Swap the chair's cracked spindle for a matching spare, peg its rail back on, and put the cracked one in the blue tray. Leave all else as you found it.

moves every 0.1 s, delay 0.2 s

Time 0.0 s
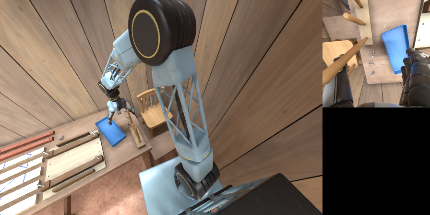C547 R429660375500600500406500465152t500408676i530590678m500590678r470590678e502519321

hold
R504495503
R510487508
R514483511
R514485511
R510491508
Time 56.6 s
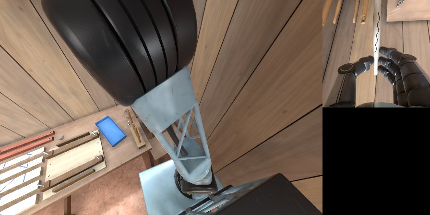C547 R440628421476561576406504467008t500483675i530515677m500515678r470515677e489515284

R469497482488499493500
R462504477486498492500
R459513475484496491500
R458522475484495490500
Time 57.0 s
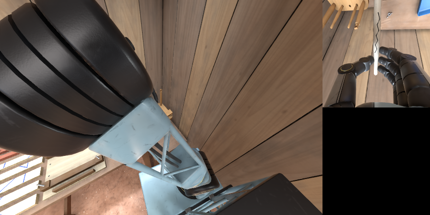C547 R427628413481575564407506464008t500483675i530515677m500515678r470515677e476521274

R461529476484494491500
R465535477485493492500
R468538479486492493500e475518521
R470542481486492494500e474520523
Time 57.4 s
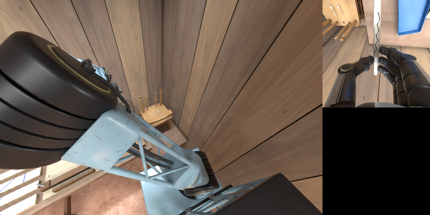C547 R411640402487589544411510455008t500483675i530515677m500515678r470515677e464529277

R471545483487492495500e475522525
R473546485488492495500e476523526
R474545484488491495500e476525525
R473545483488491496500e476527525
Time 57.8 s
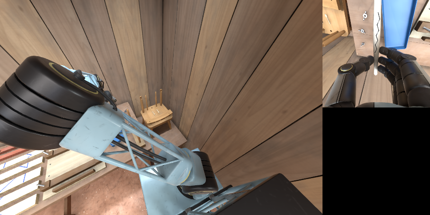C547 R398658394492596525418508443008t500483675i530515677m500515678r470515677e452538286

R473545484489492496500e476529524
R475543486490493496500e477530523
R478540487490493496500e480529522
R483531489492494498500e484524517
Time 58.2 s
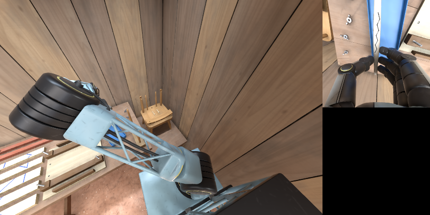C547 R386677387497600509426504433008t500483675i530515677m500515678r470515677e442551295

R488522493495496499500e490517512
R494511496e495509507
R498503500499500500500
hold
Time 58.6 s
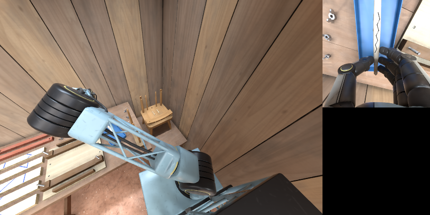C547 R381687383500600501430501428008t500483675i530515677m500515678r470515677e437559300

R501500500
R501501500
R500509501
R500519502
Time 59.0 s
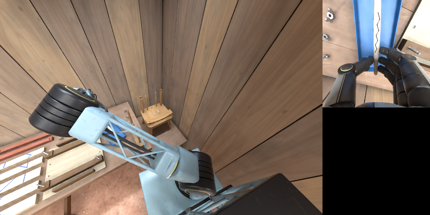C547 R381687383500600500430500429008t500483675i530515677m500515678r470515677e437559300

R500523503
R500520503
R500518502e494511504
R500518501t500512495m500494498e494510503
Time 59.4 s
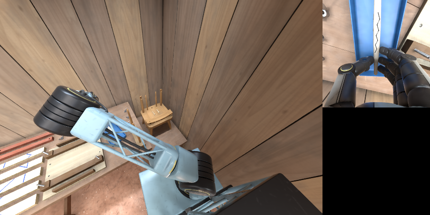C547 R381695384500600500430500429008t500483675i530515677m500515678r470515677e434563303

R500517500e495509503
R501515500e496508503
R500510500e497505502
Re499501501
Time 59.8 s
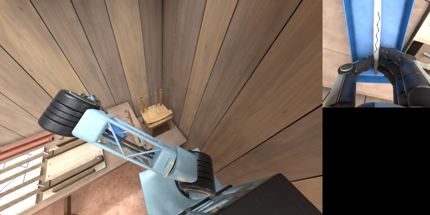C547 R380703384500600500430500429008t500483675i530515677m500515678r470515677e432568305

hold
hold
Rt500507497i500496498m500496499r500497499
Rt500501500i500499500m500499500r500499500
Rt500499500i500501500m500501500r500501500
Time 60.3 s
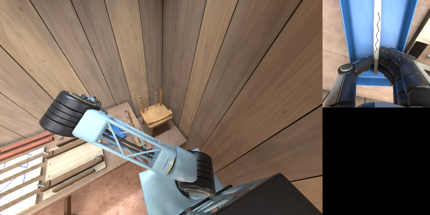C547 R380704384500600500430500429008t500483675i530515677m500515678r470515677e432568305

hold
Rt500499500i500501500m500501500r500501500
Rt500499500i500501500m500501500r500502500
Rt500495500i500505500m500505500r500505500
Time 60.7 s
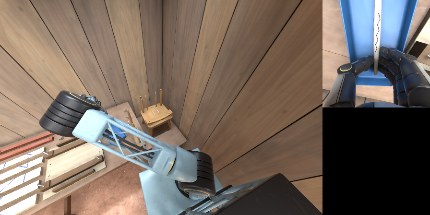C547 R380704384500600500430500429011t500482675i530517678m500516678r470516677e432568305

Rt500492500i500506500m500509500r500507501
Rt500490500
Rt500491500m500504500
Ri500502500
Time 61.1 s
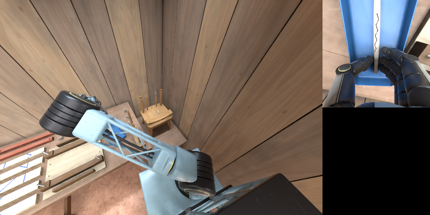C547 R380704384500600500430500429024t500476675i530522678m500523678r470522678e432568305

Rt500499500
R500495500t500502500i500499500r500499500
R500484499t500508498i500497499m500497499r500497499
R501480499t500512496i500494498m500494498r500494498
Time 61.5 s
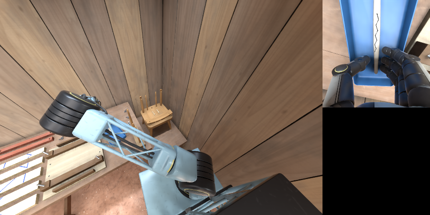C547 R380704384500600500430500429029t500471675i530524678m500524678r470523678e432568305

R501487499t500499500i500501500m500500501r500502500e510488507
Rt500497502i500503501m500502501e512489517
Re513490520
Re513491520
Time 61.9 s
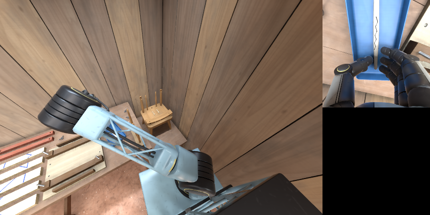C547 R380698384500600500430500429023t500476674i530522677m500522678r470522677e436562307

Re513491519
Re512492519
Re512493519
Re513494519
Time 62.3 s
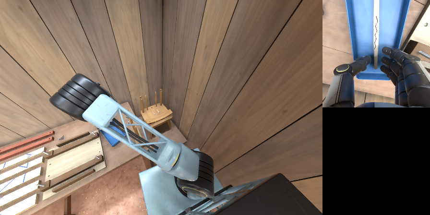C547 R380698384500600500430500429027t500473676i530524678m500524678r470524678e441559315

Re513495519
Re513496519
Re512497519
Re512497519
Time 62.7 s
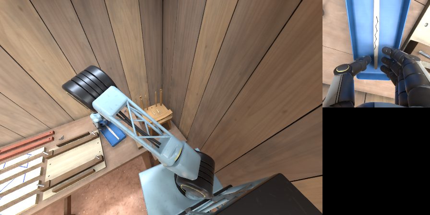C547 R380698384500600500430500429027t500473676i530524678m500524678r470524678e447556323

Re512498519
R500499500i500501500m500501500e513498519
R502485499t500499500i500502500m500502500r500501500e517490512
R506464497500502499500e519479498
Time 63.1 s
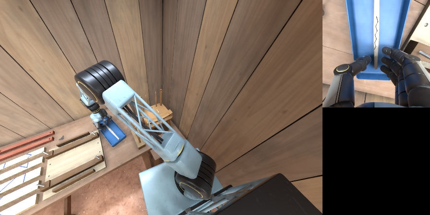C547 R380698384500600500430500428027t500473676i530524678m500524678r470524678e451556328

R515454490502506497500
R525457481503509494500r500501500
R532463475504512492500
R537466474505514490500
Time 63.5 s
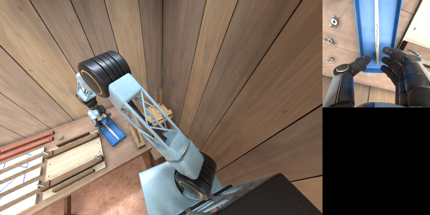C547 R385684381502600502426503433030t500473676i530525678m500526678r470525678e458548328

R538468472505515490500
R537469471506516490500
R538470472506518491500
R539470473507520491500
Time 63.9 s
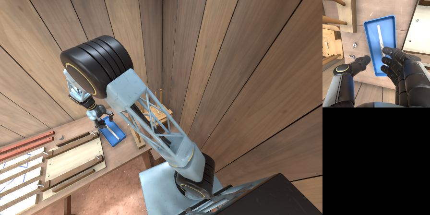C547 R402668368517598508414519452030t500472676i530525678m500526678r470526678e467532308

R540471474508522491500
R540472475509524492500
R539474477510525493500e517485472
R536477480511526494500
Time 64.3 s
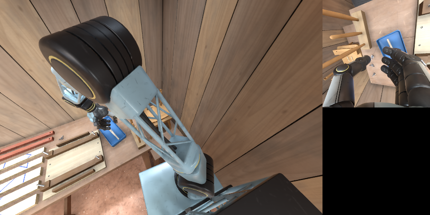C547 R419656357530595512407532484030t500472676i530526678m500526678r470526678e476523296

R531480482511527496500
R528483486512527497500
R525486489512527498500
R521489490512526499500
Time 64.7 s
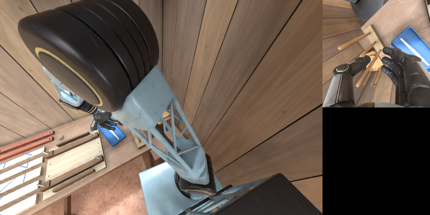C547 R433647350540591514410535526030t500472676i530526678m500526678r470526678e483518287

R519491492513526499500
R518492494513526500500
R517494495513525501500
R517494496514525501500
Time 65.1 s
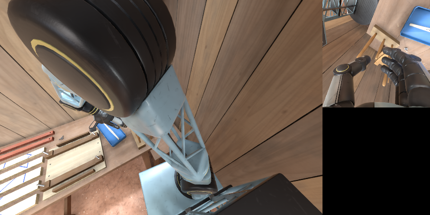C547 R440643346545588514425529559030t500472676i530526678m500526678r470526678e487516283

R517493495514525501500
R517494495513525501500
R517494496513525501500e507498492
R517494496514525501500e508497492
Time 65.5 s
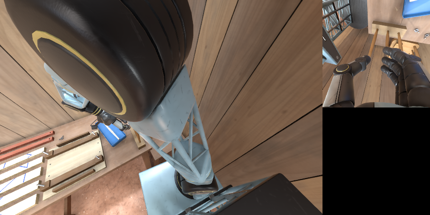C547 R448640344549586514456510589030t500472676i530526678m500526678r470526678e492514280

R517493495513524501500e510496494
R516493496512522501500
R513495497509517501500
R509496497507512500500
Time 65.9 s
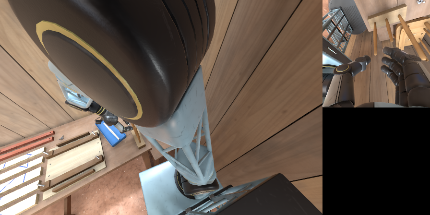C547 R455637342552585513487493599030t500472676i530526678m500526678r470526678e495512278

R505498498504507500500
R502499499
hold
hold
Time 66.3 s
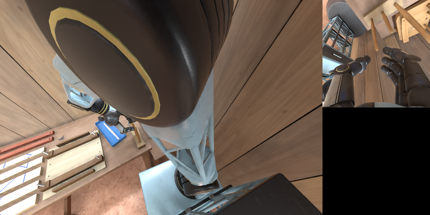C547 R458636341553584512502484599030t500472676i530526678m500526678r470526678e498511277

hold
R501508502
R503515503
R503518503
R502517502
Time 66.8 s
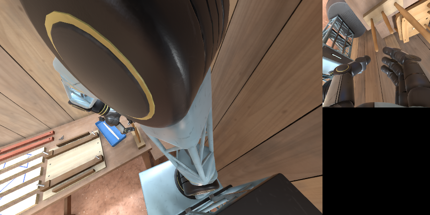C547 R459639342553584512502484599030t500472676i530526678m500526678r470526678e496512277

R501516501
R500514501t500502500i500498500m500498500r500499500
R500512501t500501500i500501500m500499500r500500501
R501511501t500505499i500498500m500498500r500498500
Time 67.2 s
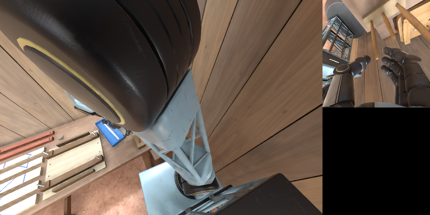C547 R459646342554584512502484599030t500472676i530525678m500526678r470526678e491514277

R501507500t500502500i500499500r500499500
Rt500501500i500499500
Rt500505498i500497499m500497499r500496499
Rt500501500i500499500m500498500r500499500
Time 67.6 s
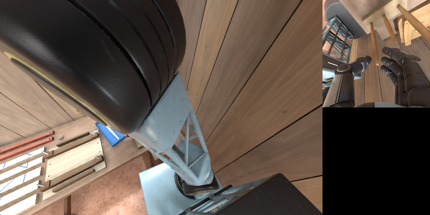C547 R459649342553584512502484599025t500475676i530524678m500524678r470525678e489515277

Rt500504500i500496500m500495500r500496500
Rt500503501i500496501r500496501
Rt500504500i500496500m500495500
Rt500504500i500495500m500495500r500495500
Rt500505500i500495500m500495500r500494500
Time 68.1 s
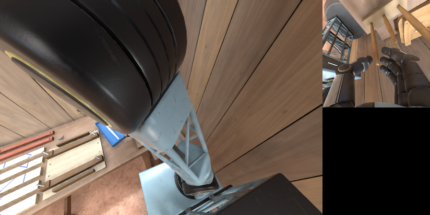C547 R459649342553584512502484599018t500478676i530521678m500520678r470521678e489515277

Ri500495500m500495500r500494499
Rt500504500i500495500m500495500r500494500
Rt500499500i500495500m500500499r500494500
Ri500495500m500500499r500495500
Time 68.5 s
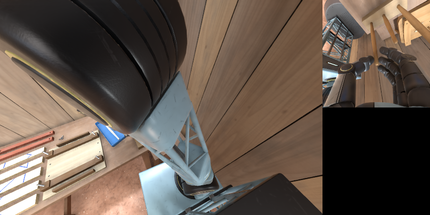C547 R459649342553584512502484599009t500483676i530515678m500515679r470514678e489515277

Ri500495500r500495500
Rt500501500i500499500r500499500
Rt500507498i500498499m500496499r500498499
Rt500512496i500496498m500494498r500496498
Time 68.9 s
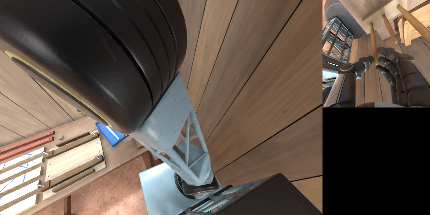C547 R459649342553584512502484599011t500482676i530510678m500516678r470508678e489515277

Rt500515494i500494497m500491497r500494497
Rt500512495
Rt500511495m500488496r500496498
R500498500
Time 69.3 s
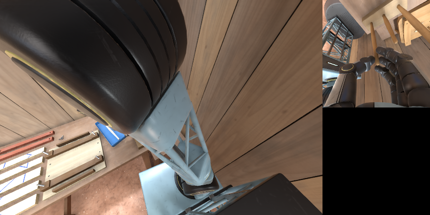C547 R459649342553584512502484599006t500487675i530505676m500516678r470504676e489515277

R499493499i500499500
R499487499t500509496m500487495
R500480500
R501475501
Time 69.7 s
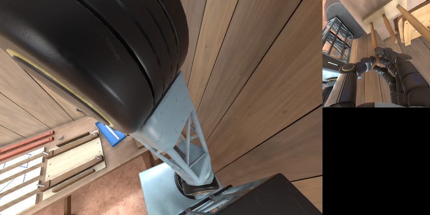C547 R459648342553584512502484599006t500488674i530504675m500517679r470502675e490514277

R501473503500499500500
R502475506500497500500
R507482517500490499500
R512490529500482499500
